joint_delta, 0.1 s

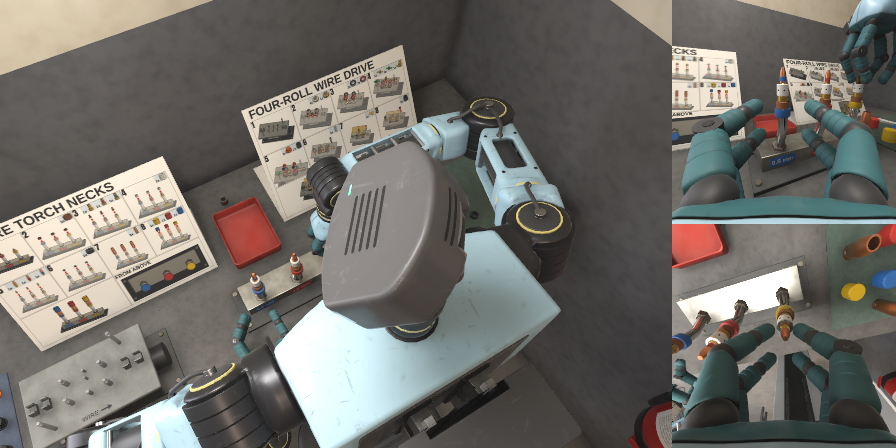R joints 74 31 -85 123 -103 94 15, 338 -49 176, 0 0 -100, -25 -97 0, 18, tips 19 -17 131, 19 17 131, -19 17 131, -19 -17 131. L joints 29 55 -121 111 -101 -91 -141, 290 151 120, 90 -38 22, -39 -92 0, 42, tips 19 29 131, 19 -30 132, -19 -29 131, -19 29 131. Torso joints 781. Base. Camera -88 165 1079, 45 -23 -86, -49 -87 -2

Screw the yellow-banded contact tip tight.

R518521484514512484202499t500499500i500500500m500500500r500500500 L500500500500500500500499t500500500i500500500m500500500r500500500 B500500500
